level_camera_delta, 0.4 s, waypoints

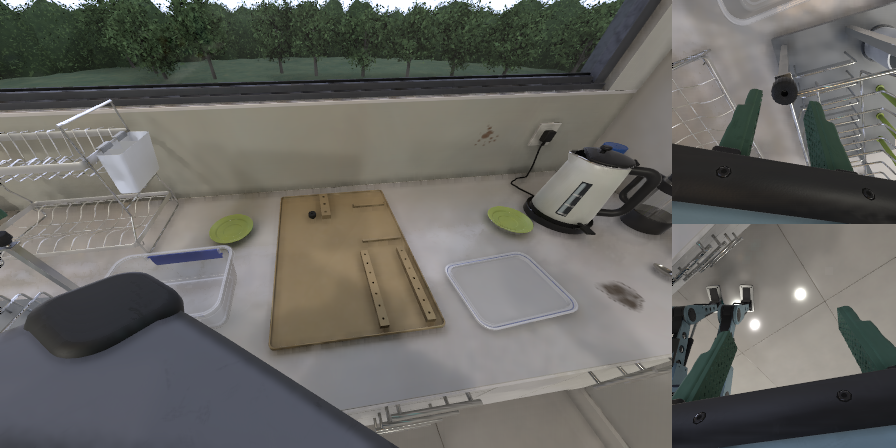R 455 243 -24, 0 100 0, 97 0 -26, 90. L -551 227 251, 0 100 0, -40 0 -92, 38. Base. Head 26 43. Camera 1351, 0 68 73, 100 0 0

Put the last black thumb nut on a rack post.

R500500500 L500473500 B500500500
